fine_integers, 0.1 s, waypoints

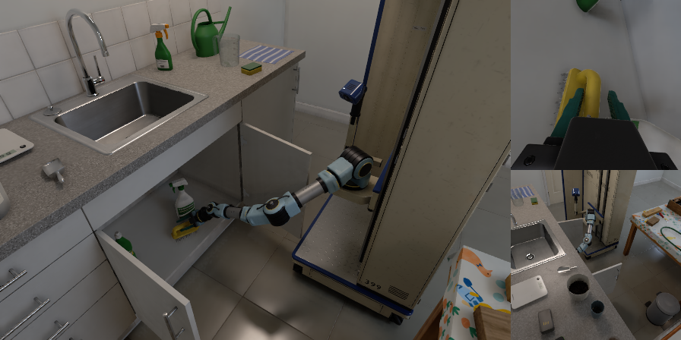R 585 -854 249, 36 -73 -58, -30 -67 68, 39. Camera 1297 87 1502, -66 -43 -62, -54 84 -1
58548,-85359,24877,22421,-1611,5827,3933

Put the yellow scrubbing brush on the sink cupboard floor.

58430,-84986,25255,22350,-1768,5767,3933
